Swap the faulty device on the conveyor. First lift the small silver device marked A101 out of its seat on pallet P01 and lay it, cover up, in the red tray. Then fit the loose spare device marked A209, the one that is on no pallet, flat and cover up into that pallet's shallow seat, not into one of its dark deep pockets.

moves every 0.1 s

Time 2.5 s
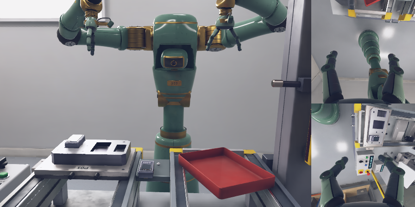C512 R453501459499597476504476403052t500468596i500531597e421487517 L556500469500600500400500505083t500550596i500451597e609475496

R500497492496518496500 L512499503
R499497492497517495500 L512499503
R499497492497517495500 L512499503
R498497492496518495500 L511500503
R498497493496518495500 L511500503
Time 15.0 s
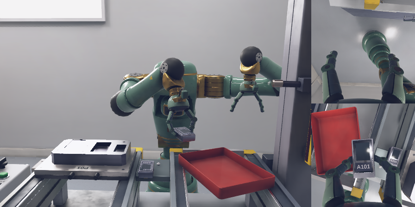C512 R521552415515587453405500469030t500480596i500521596e476545476 L578550472500600500400500505083t500550596i500451597e623535506

R529510496499497499500
R528511497499497499500
R524512498500498500500
R521513499
R518514500
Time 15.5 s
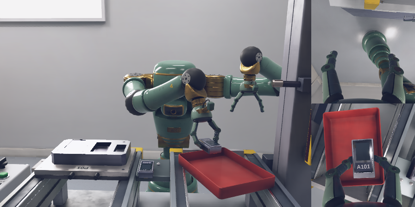C512 R536559413517587453406500465030t500480596i500521596e488545476 L578550472500600500400500505083t500550596i500451597e623534506

R515514500
R510514500
R506514500
R503512500
R502509501
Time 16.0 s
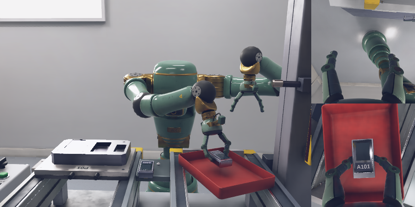C512 R542566412517587453406500465030t500480596i500521596e493547477 L578550472500600500400500505083t500550596i500451597e623534506

R501506502
R499504502
hold
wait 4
R498498502
hold
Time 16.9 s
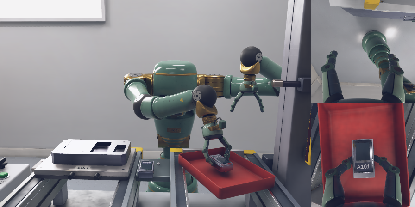C512 R542569411517587453406500465030t500480596i500521596e494548477 L578550472500600500400500505083t500550596i500451597e623534506

R498499502
hold
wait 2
R498500502
R498502502
R499503502
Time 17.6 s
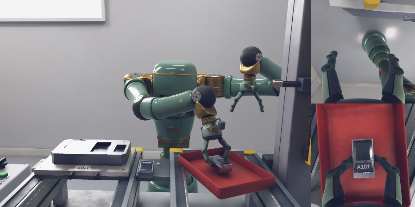C512 R542570412518587453406500465030t500480596i500521596e493549477 L578550472500600500400500505083t500550596i500451597e623534506

R499503502
R499503502
R498503501
R498502501
R499502502
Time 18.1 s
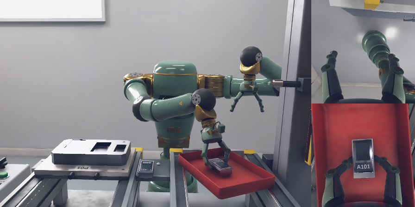C512 R542572412518587453406500465030t500480596i500521596e493550478 L578550472500600500400500505083t500550596i500451597e623534506

R499501502
R499501501
hold
R499501501
hold
R499499502
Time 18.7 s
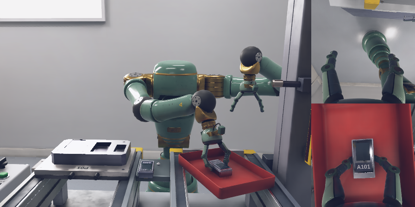C512 R542573411518586453406500465030t500480596i500521596e493551478 L578550472500600500400500505083t500550596i500451597e623534506

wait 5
Rt500521492i500471488
Rt500510497i500485496
Rt500499500i500500501
Rt500497500i500502500
Rt500496500i500504500
Rt500492500i500507499
hold
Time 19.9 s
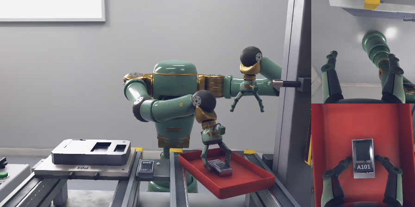C512 R542573411517587453406500465043t500473596i500527597e493551478 L578550472500600500400500505083t500550596i500451597e623534506

R498499502t500496500i500504500
hold
hold
hold
R499497501
R499495501
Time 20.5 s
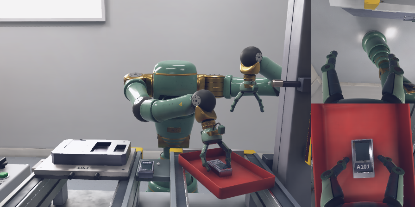C512 R542572411517587453406500465048t500471596i500529597e493550478 L578550472500600500400500505083t500550596i500451597e623534506

R499492502
R499489502
R497486502
R495483503
R491482503
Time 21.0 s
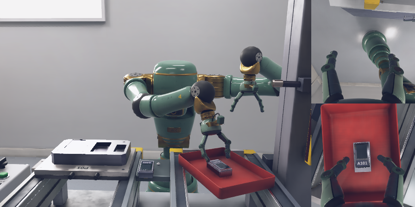C512 R541565412518586453406500465048t500471596i500529597e493547477 L578550472500600500400500505083t500550596i500451597e623534506

R487483503
R482484503500501500500
R478486502500502500500
R475488502500504500500
R474490502500507500500
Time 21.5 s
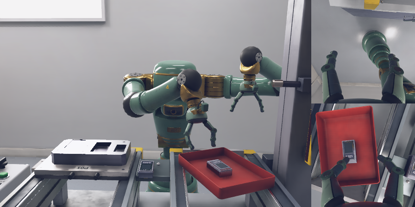C512 R530558412515587452405500469048t500471596i500529597e485546476 L578550472500600500400500505083t500550596i500451597e623534506

R473493502500509500500
R471495501500510500500
R471497501500512500500
R472498501500512500500
R472499501500511500500e484500501
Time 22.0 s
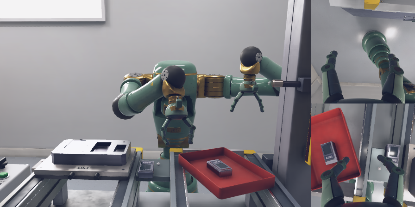C512 R515556412505587450401500490048t500471596i500529597e476548476 L578550472500600500400500505083t500550596i500451597e623534506

R472501500500511500500
R473502500500509500500
R475503500500507500500
R477505500500505500500
R479508499500504500500
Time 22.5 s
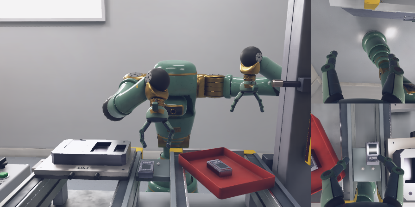C512 R502559412498587450400500504048t500471596i500529597e468550478 L578550472500600500400500505083t500550596i500451597e623534506

R482509499
R486510500
R491511500
R495509500
R497506500
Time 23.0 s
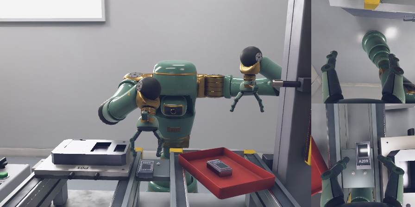C512 R496564411497587450400500505048t500471596i500529597e464554479 L578550472500600500400500505083t500550596i500451597e623534506

R499504501
R500502501
hold
R499499501
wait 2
R499500501
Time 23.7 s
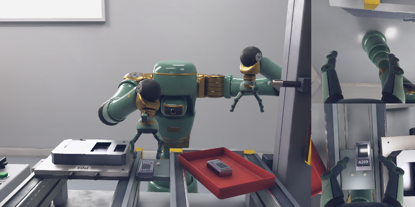C512 R496565411497587450400500505048t500471596i500529597e464554479 L578550472500600500400500505083t500550596i500451597e623534506

R499501501
R499503501
R499505501
R499506501
R499505501
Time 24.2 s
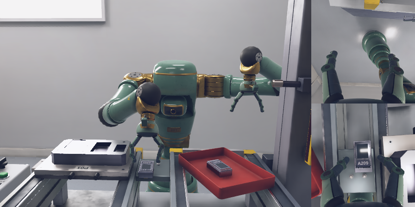C512 R496568410497587450400500505048t500471596i500529597e464556480 L578550472500600500400500505083t500550596i500451597e623534506

R499505501
R500505501
R500505501
R500505501
R499505501
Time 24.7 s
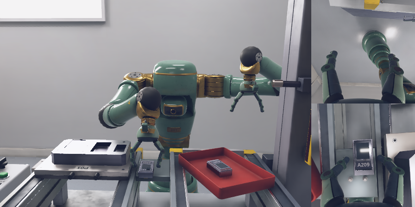C512 R497571410497587450400500505048t500471596i500529597e464557480 L578550472500600500400500505083t500550596i500451597e623534506

R499505501
R499503502
R499501502
hold
R499500501
hold
R499500501500500499500
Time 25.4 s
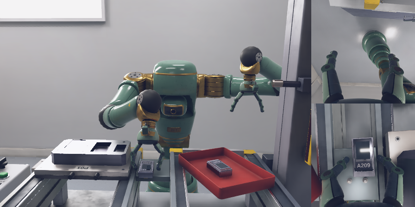C512 R497573410497587450400500505047t500471596i500528597e464558480 L578550472500600500400500505083t500550596i500451597e623534506

Rt500511500i500490500
Rt500512500i500488500
Rt500511500i500488500
Rt500504499i500492498
Rt500512496i500480493
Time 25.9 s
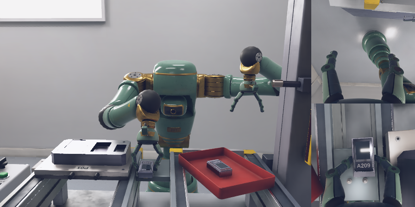C512 R497573410498587450400500505033t500479597i500522598e464558480 L578550472500600500400500505083t500550596i500451597e623534506

Rt500520492i500470486
Rt500521492
Rt500522491i500470485
hold
hold
R499497502
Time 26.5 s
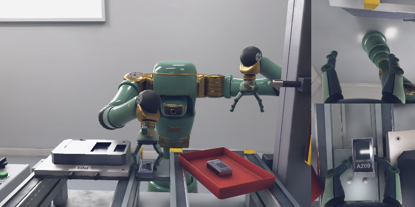C512 R497573410498587450400500505030t500480596i500521597e464558480 L578550472500600500400500505083t500550596i500451597e623534506

R499495502
R499492501
R499489502
R499486502e499490497
R498484502
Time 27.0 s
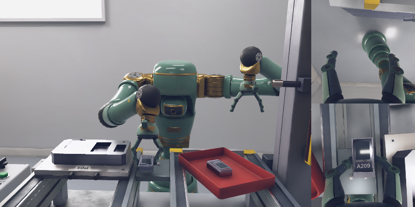C512 R497569411498587450400500505030t500480596i500521597e464556480 L578550472500600500400500505083t500550596i500451597e623535506

R496481503
R495479504
R492478505
R489478506
R484480506
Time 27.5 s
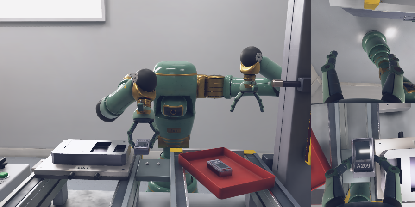C512 R494559412498587450400500505030t500480596i500521597e462550479 L578550472500600500400500505083t500550596i500451597e623535506

R480482507
R477485509
R475488510
R473491511
R472492511
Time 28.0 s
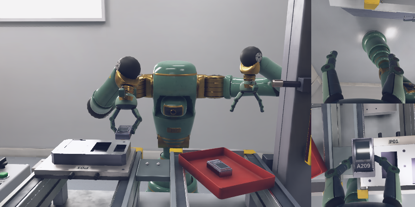C512 R481550416498587450400501505030t500480596i500521597e453549482 L578550472500600500400500505083t500550596i500451597e623535506

R472495511
R472497511
R472499511e480501512
R472500511
R473502511
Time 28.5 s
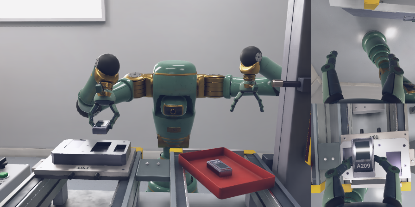C512 R468549422498587450400500505030t500480596i500521597e442550488 L578550472500600500400500505083t500550596i500451597e623534506

R474503511
R476504510
R478505509
R480507508
R482507507499500501500
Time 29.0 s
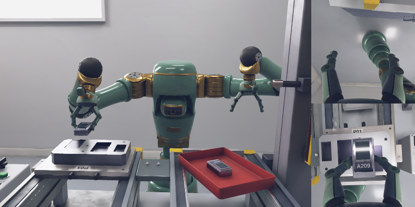C512 R454552427498587450400500505030t500480596i500521597e434552495 L578550472500600500400500505083t500550596i500451597e623534506

R485508506
R487509506500500500500
R491509504
R496508503
R498506502
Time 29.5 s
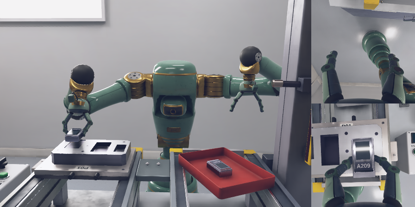C512 R448557429498586450400500505030t500480596i500521597e431555500 L578550472500600500400500505083t500550596i500451597e623534506

R500503502
R500501501
R500500501
hold
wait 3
R501499501
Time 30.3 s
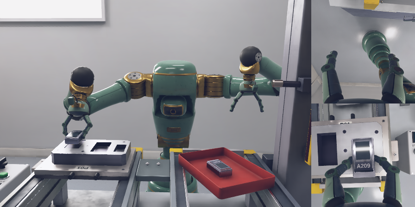C512 R448558429498586450400500505030t500480596i500521597e430556501 L578550472500600500400500505083t500550596i500451597e623534506

hold
R501499501
hold
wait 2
R500500501
R500501500499501500500
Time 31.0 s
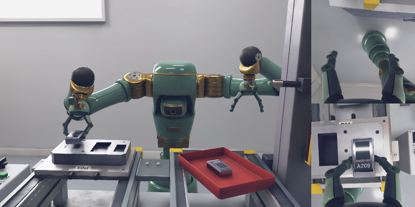C512 R448559429498586450400500505030t500480596i500521597e431556500 L578550472500600500400500505083t500550596i500451597e623534506

R499502500
R499502500499500500500
R499502501
R500502501
R500501501
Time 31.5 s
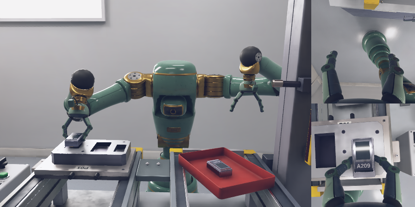C512 R448560428497586449400500505030t500480596i500521597e430557501 L578550472500600500400500505083t500550596i500451597e623534506

R500501501
hold
R500500502
R500501502
hold
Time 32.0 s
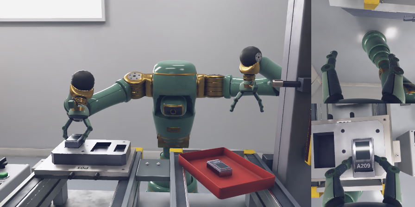C512 R448561429497586449400500505030t500480596i500521597e430557501 L578550472500600500400500505083t500550596i500451597e623534506

R500500501
R500500501
hold
R501500501
hold
R500501501
hold
R500499501
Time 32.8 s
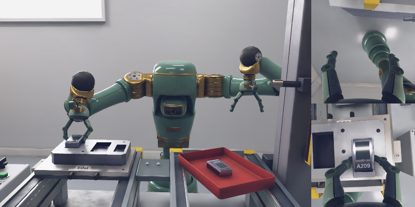C512 R448561428497586448400500505030t500480596i500521596e430558501 L578550472500600500400500505083t500550596i500451597e623534506

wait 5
Rt500520493i500472488
Rt500509498i500486497
Rt500499500i500501500
Rt500498500i500503500
Rt500496500i500504500
Rt500492500i500509500
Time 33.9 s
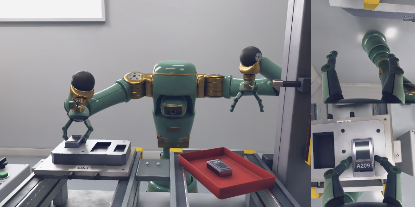C512 R448561428497586449400500505035t500477596i500523597e430557501 L578550472500600500400500505083t500550596i500451597e623534506

Rt500492500i500509500
Rt500495500i500509499
Ri500506499
Ri500501500
Ri500498500
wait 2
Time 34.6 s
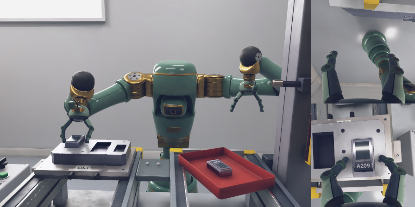C512 R448561428497586449400500505052t500469596i500532596e430557501 L578550472500600500400500505083t500550596i500451597e623534506

R499497502
R499494502
R500490502
R501486503
R501483505
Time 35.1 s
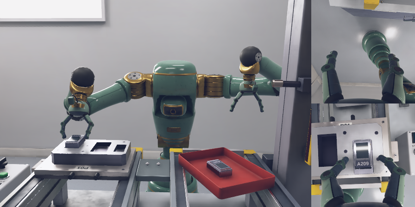C512 R448558429497586449400500505051t500469596i500531596e430556500 L578550472500600500400500505083t500550596i500451597e623534506

R500481506
R499479508
R499478509
R500479511e497487500
R500480512e494484503
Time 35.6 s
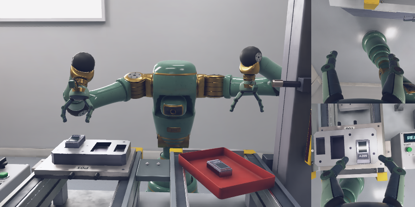C512 R448547433497586449400500505051t500469596i500531596e430550500 L578550472500600500400500505083t500550596i500451597e623534506

R500481513e493484504
R500483512e494485504
R500485511
R500487510e497490503
R500491508
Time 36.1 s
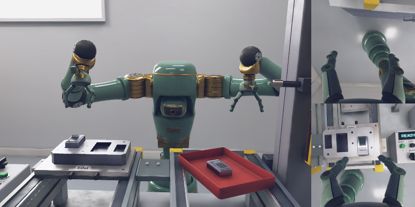C512 R448539438497586449400500505051t500469596i500531596e426543502 L578550472500600500400500505083t500550596i500451597e623535506

R500494505e498494502
hold
hold
hold
hold
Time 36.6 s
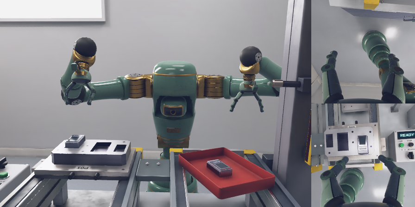C512 R448537439497586449400500505051t500469596i500531596e426542503 L578550472500600500400500505083t500550596i500451597e623535506

hold
hold
hold
hold
hold
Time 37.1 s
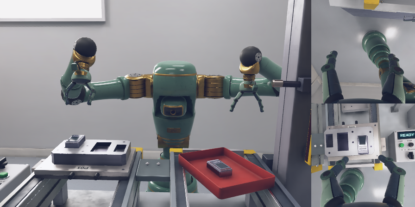C512 R448537439497586449400500505051t500469596i500531596e426542503 L578550472500600500400500505083t500550596i500451597e623535506

done
